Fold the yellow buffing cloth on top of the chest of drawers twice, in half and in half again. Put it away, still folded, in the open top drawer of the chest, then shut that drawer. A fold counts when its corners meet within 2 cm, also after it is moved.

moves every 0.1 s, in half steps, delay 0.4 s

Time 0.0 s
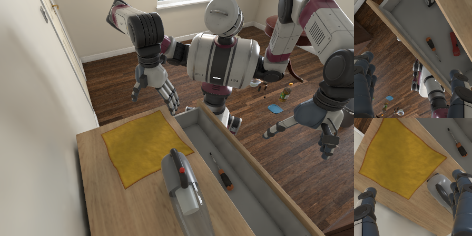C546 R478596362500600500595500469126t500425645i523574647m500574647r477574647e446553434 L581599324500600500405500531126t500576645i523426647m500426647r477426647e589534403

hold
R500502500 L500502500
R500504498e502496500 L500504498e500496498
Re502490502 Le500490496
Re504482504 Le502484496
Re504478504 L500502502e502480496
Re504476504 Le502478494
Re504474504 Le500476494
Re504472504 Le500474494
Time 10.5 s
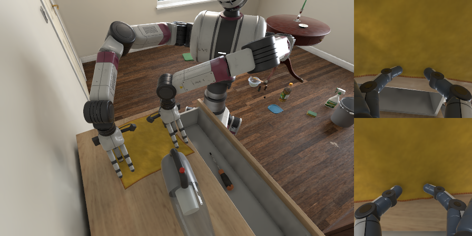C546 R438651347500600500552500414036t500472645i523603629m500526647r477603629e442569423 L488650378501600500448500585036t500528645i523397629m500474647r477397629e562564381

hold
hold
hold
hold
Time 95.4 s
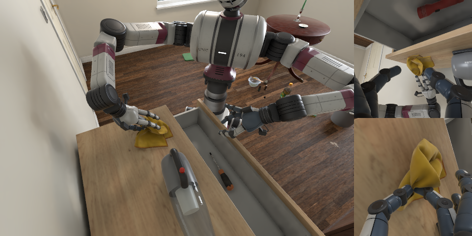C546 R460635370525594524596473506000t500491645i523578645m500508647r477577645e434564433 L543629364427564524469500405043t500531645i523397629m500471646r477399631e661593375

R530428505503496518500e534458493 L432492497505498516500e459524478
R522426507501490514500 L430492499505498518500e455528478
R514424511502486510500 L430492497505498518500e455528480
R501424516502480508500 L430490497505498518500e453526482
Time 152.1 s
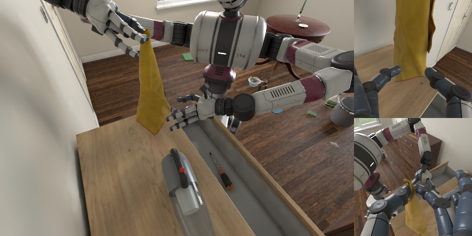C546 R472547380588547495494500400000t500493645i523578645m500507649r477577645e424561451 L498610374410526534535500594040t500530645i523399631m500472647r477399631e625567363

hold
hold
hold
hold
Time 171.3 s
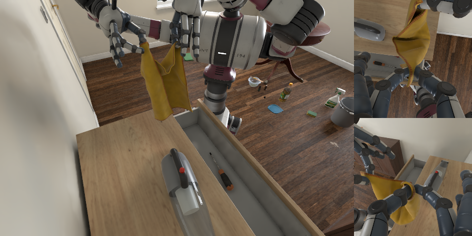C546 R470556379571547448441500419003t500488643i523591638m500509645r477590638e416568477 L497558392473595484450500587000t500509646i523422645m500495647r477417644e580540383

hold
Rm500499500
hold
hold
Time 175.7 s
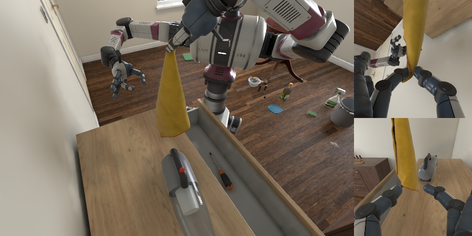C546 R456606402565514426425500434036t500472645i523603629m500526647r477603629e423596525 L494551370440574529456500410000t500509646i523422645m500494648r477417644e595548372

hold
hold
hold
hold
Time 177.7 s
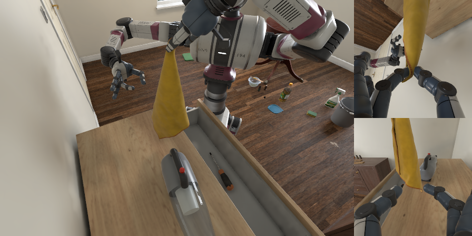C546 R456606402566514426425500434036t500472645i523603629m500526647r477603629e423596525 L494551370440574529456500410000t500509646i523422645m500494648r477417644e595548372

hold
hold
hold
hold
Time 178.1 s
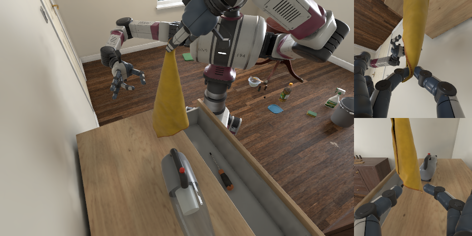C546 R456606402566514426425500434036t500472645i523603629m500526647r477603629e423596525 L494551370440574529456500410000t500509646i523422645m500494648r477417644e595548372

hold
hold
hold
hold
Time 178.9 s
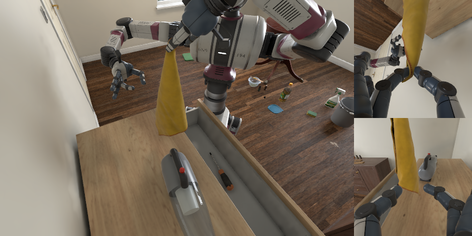C546 R456606402566514426425500434036t500472645i523603629m500526647r477603629e423596525 L494551370440574529456500410000t500509646i523422645m500494648r477417644e595548372

hold
hold
hold
hold
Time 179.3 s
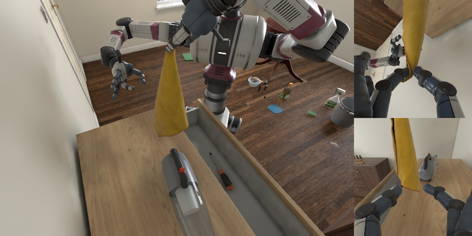C546 R456606402566514426425500434036t500472645i523603629m500526647r477603629e423596525 L494551370440574529456500410000t500509646i523422645m500494648r477417644e595548372

hold
hold
hold
hold
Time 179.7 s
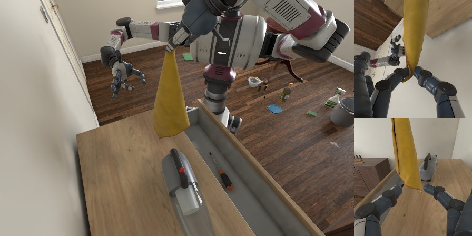C546 R456606402566514426425500434036t500472645i523603629m500526647r477603629e423596525 L494551370440574529456500410000t500509646i523422645m500494648r477417644e595548372

hold
hold
hold
hold
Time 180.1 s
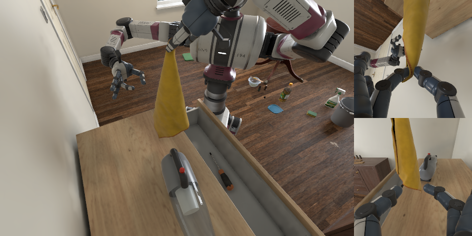C546 R456606402566514426425500434036t500472645i523603629m500526647r477603629e423596525 L494551370440574529456500410000t500509646i523422645m500494648r477417644e595548372

hold
hold
hold
hold
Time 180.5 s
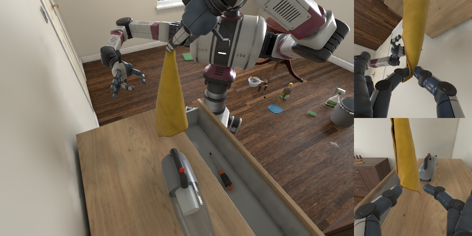C546 R456606402566514426425500434036t500472645i523603629m500526647r477603629e423596525 L494551370440574529456500410000t500509646i523422645m500494648r477417644e595548372

hold
hold
hold
hold
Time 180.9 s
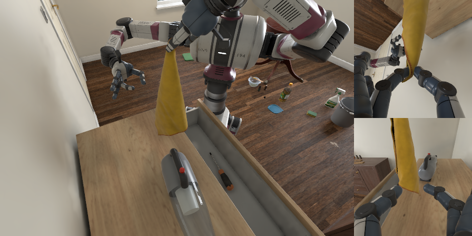C546 R456606402566514426425500434036t500472645i523603629m500526647r477603629e423596525 L494551370440574529456500410000t500509646i523422645m500494648r477417644e595548372

hold
hold
hold
hold
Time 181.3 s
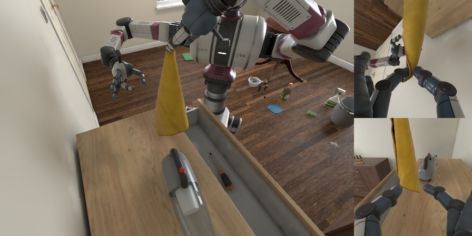C546 R456606402566514426425500434036t500472645i523603629m500526647r477603629e423596525 L494551370440574529456500410000t500509646i523422645m500494648r477417644e595548372

hold
hold
hold
hold
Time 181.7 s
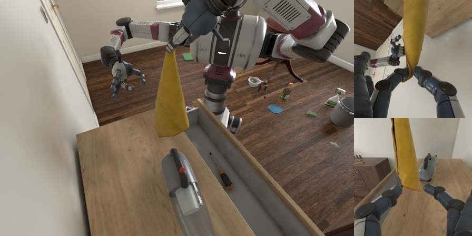C546 R456606402566514426425500434036t500472645i523603629m500526647r477603629e423596525 L494551370440574529456500410000t500509646i523422645m500494648r477417644e595548372

hold
hold
R500498498485494513500 L500500500500496500500
R498496496469488531500 L500498500500490498500
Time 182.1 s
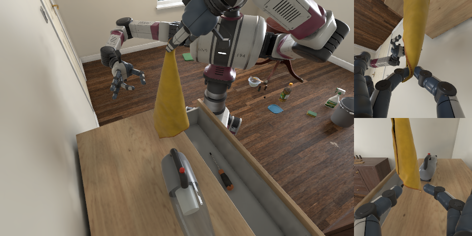C546 R456606402566514426425500434036t500472645i523603629m500526647r477603629e423596525 L494551370440574529456500410000t500509646i523422645m500494648r477417644e595548372

R498494496458484542500 L500496502500486498500
R498494496452480548500 L500496504500486498500e508496500
R498494494448478552500 L500496502500484498500
R498494492448478554500 L500496500500484498500
R498492490448480554500 L502496500498484496500
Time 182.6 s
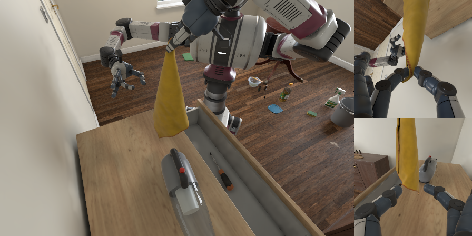C546 R456606402567514427429485432036t500472645i523603629m500526647r477603629e423596523 L494551370439575527459500409000t500509646i523422645m500494648r477417644e595548372

R498492490448480552500 L502496502498484496500
R498494490446478550500 L500496502500484498500
R500494490444478548500 L500496500500484498500
R502494488442478546500 L500496500500484498500
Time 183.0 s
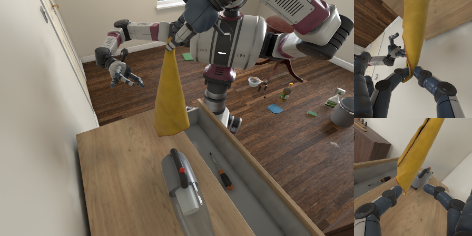C546 R455605400573514433454437437036t500472645i523603629m500526647r477603629e421596519 L494550371438576520470500405000t500509646i523422645m500494648r477417644e597546373

R501494486442478546500 L500496502500484498500
R501492486442476546500 L500496502498484498500
R501494486442476544500 L500498502498484496500
R505496486440478544500 L500498502500484496500
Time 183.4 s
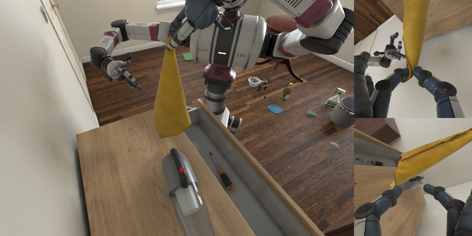C546 R455603398577517439492407465036t500472645i523603629m500526647r477603629e418595513 L494549371437577512481500402000t500509646i523422645m500494648r477417644e599543374

R505496486440478544500 L500496502500486498500
R505496486438478541500 L500496502500486498500
R507498484436478537500 L500496500500484496500
R507500486434478535500 L498496500500484496500
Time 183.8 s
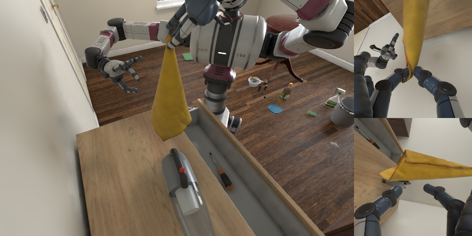C546 R456602395582518446531406514036t500472645i523603629m500526647r477603629e416589506 L494548371438579503495500400000t500509646i523422645m500494648r477417644e600539377

R509500486434478535500 L498496502500484496500
R509498486434478535500 L500496502500486496500
R508498488439480533500e495492476 L502496500500486496500
R506500492457486524500e497500486 L500498500500490498500
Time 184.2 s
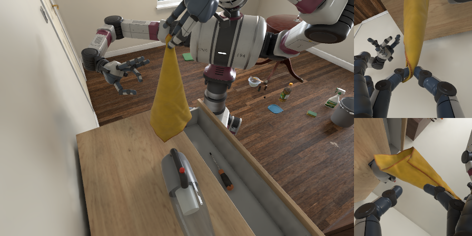C546 R457601392585519451549436559036t500472645i523603629m500526647r477603629e415585500 L494548371440580497506500400000t500509646i523422645m500494648r477417644e600536379

R502500494477494513500e498508492 L500500502500494498500e498500502
R502500496488496507500e498516494 Le500496502
R502500498488496505500e498524496 L500498500500498500500e504496502
R502500498488496505500e498530496 L500498500500498500500e502500500
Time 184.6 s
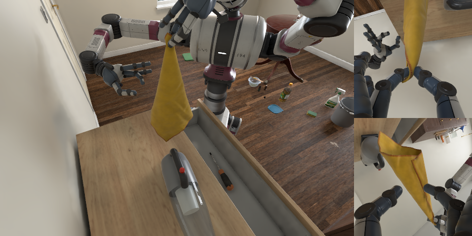C546 R459601390587519455549477584036t500472645i523603629m500526647r477603629e414583495 L494547371443581491516500401000t500509646i523422645m500494648r477417644e599534381

R500500498488496507500e500530496 L498500500500498498500e498500502
R500500498492498506500 L498502500500498498500e498496504
R500500500496498502500e500512496 L500500500500498500500
Re500508498
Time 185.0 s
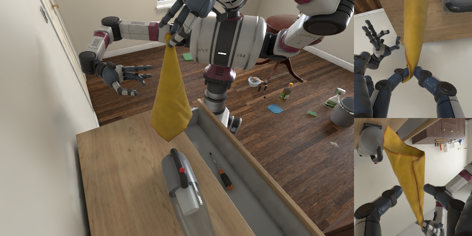C546 R459601389588520456546494589036t500472645i523603629m500526647r477603629e414588494 L494547371443582489519500402000t500509646i523422645m500494648r477417644e599533382

hold
hold
hold
hold
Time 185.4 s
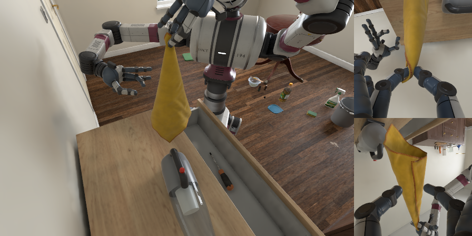C546 R459601389588521457544500590036t500472645i523603629m500526647r477603629e414591493 L494547371444582488520500402000t500509646i523422645m500494648r477417644e599533382

hold
hold
hold
hold
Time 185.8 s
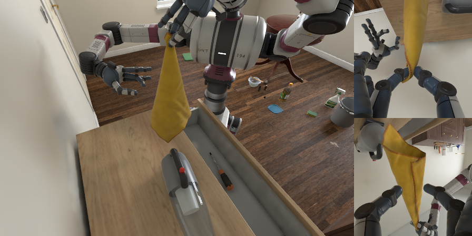C546 R459601389588521457544500590036t500472645i523603629m500526647r477603629e414591493 L494547371444582488520500402000t500509646i523422645m500494648r477417644e599533382

hold
hold
hold
hold
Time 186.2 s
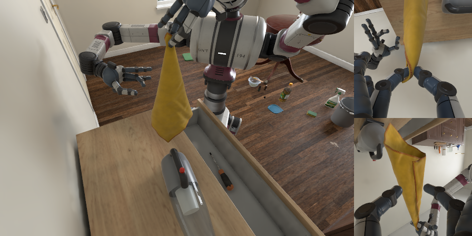C546 R459601389588521457544500590036t500472645i523603629m500526647r477603629e414591493 L494547371444582488520500402000t500509646i523422645m500494648r477417644e599533382

hold
R514504497504502498500t500493500m500507500
R530510493506502494500t500491500m500509500
R538512490508500492500t500492500m500508500
R540514490510500492500
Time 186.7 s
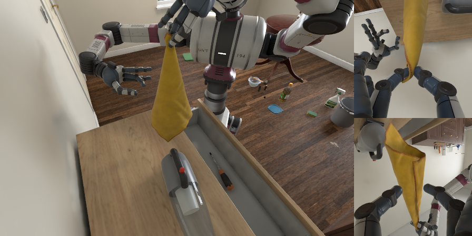C546 R459601389588521457544500590036t500472645i523603629m500526647r477603629e414591493 L494547371444582488520500402000t500509646i523422645m500494648r477417644e599533382

R540514490512500493500
R540512492510500492500
R538512490508500492500
R534510489508500494500
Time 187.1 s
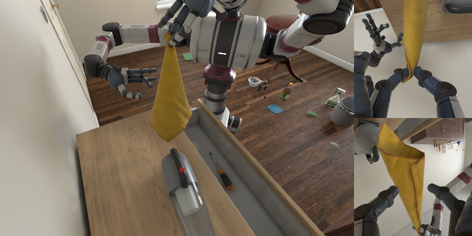C546 R466603387589519458544494589051t500465645i523603629m500534647r477603629e413591492 L494547371444582488520500402000t500509646i523422645m500494648r477417644e599533382

R530506491
R528502493
R524500493
R522500491
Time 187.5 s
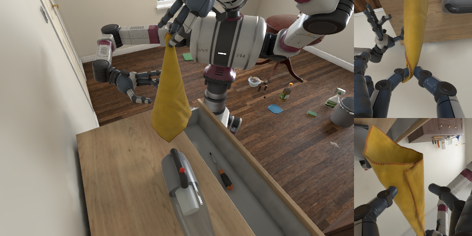C546 R474606385590517459544485589054t500464645i523603629m500535647r477603629e413592489 L494547371444582488520500402000t500509646i523422645m500494648r477417644e599533382

R518502489
R516500491e500508490
R514500491e500508490
R514500489e501508488
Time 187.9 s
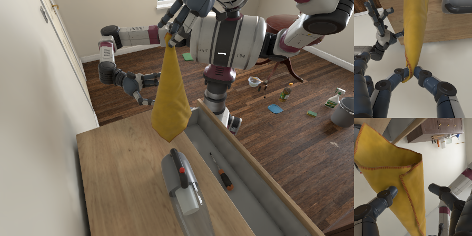C546 R480606383590517459544483588054t500463645i523603629m500535647r477603629e413593486 L494547371444582488520500402000t500509646i523422645m500494648r477417644e599533382

R514500489
R512500491
R508500494
hold
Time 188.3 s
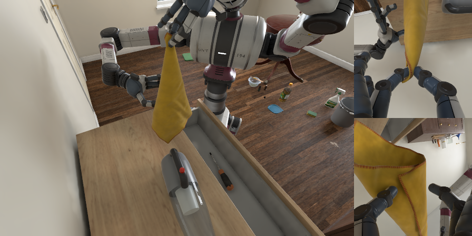C546 R483606381590517459544483588054t500463645i523603629m500535647r477603629e413594483 L494547371444582488520500402000t500509646i523422645m500494648r477417644e599533382

hold
hold
hold
hold
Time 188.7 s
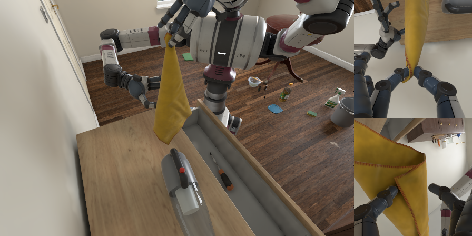C546 R486606379590517459543483589054t500463645i523603629m500535647r477603629e413595480 L494547371444582488520500402000t500509646i523422645m500494648r477417644e599533382

hold
hold
hold
R506500502
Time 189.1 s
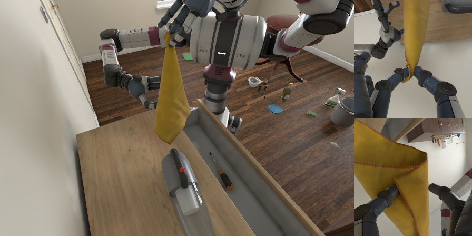C546 R485606379590517459544483588054t500463645i523603629m500535647r477603629e413595480 L494547371444582488520500402000t500509646i523422645m500494648r477417644e599533382

R514500505
R516500509
R514500511
R513502513
R512502510
R508500506
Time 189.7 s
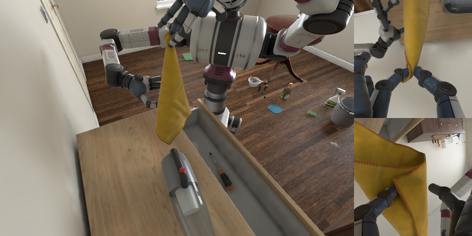C546 R487606380590517459543483588054t500463645i523603629m500535647r477603629e413595480 L494547371444582489520500402000t500509646i523422645m500494648r477417644e599533382

hold
hold
hold
hold
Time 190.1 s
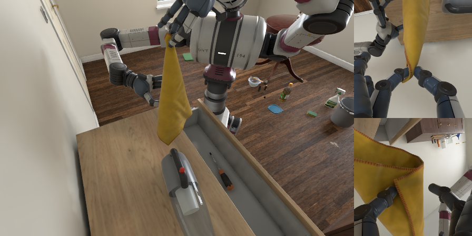C546 R490606382590517459544483588054t500463645i523603629m500535647r477603629e413595482 L494547371444582489520500402000t500509646i523422645m500494648r477417644e599533382

hold
hold
hold
hold
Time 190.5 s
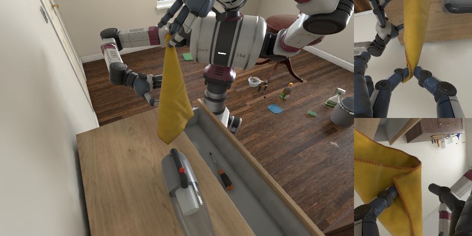C546 R490606382590517459544483588054t500463645i523603629m500535647r477603629e413595482 L494547371444582489520500402000t500509646i523422645m500494648r477417644e599533382

hold
hold
hold
R502488500
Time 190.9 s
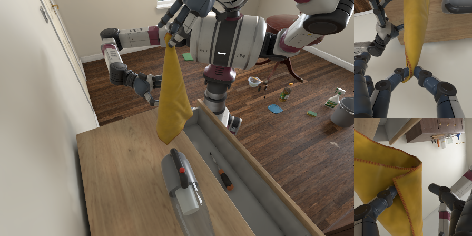C546 R490606382590517459544483588054t500463645i523603629m500535647r477603629e413595482 L494547371444582488520500402000t500509646i523422645m500494648r477417644e599533382

R506476500
R508468498
R510466498
R508474498
R506488500
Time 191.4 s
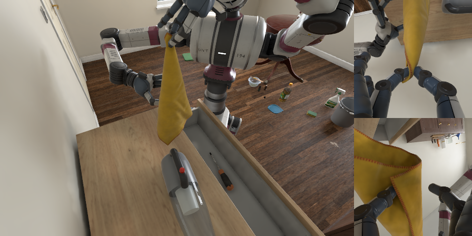C546 R490605382590517459544483588054t500463645i523603629m500535647r477603629e413595482 L494547371444582489520500402000t500509646i523422645m500494648r477417644e599533382

R504510500
R502528502
R500534502
R498532502
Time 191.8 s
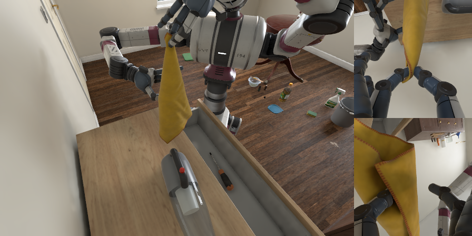C546 R492599382590517459544483588054t500463645i523603629m500535647r477603629e413593481 L494547371444582488520500402000t500509646i523422645m500494648r477417644e599533382

R498522500
R498512500
hold
hold
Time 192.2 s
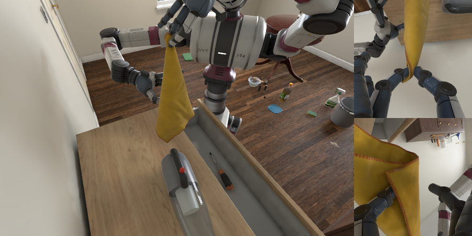C546 R493604382590517459543483589054t500463645i523603629m500535647r477603629e413594481 L494547371444582489520500402000t500509646i523422645m500494648r477417644e599533382

hold
hold
hold
hold
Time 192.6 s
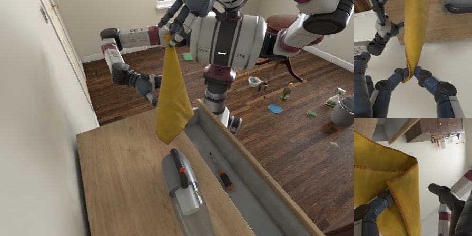C546 R492607382590517459544483588054t500463645i523603629m500535647r477603629e413595481 L494547371444582488520500402000t500509646i523422645m500494648r477417644e599533382

hold
hold
hold
hold
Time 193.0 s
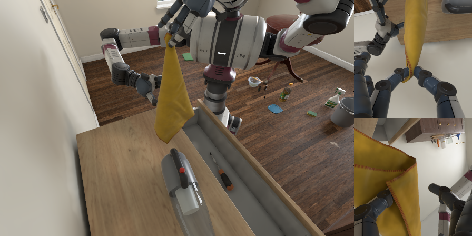C546 R492606382590517459544483588054t500463645i523603629m500535647r477603629e413595481 L494547371444582489520500402000t500509646i523422645m500494648r477417644e599533382

hold
hold
R498500498t500505500m500495500
hold
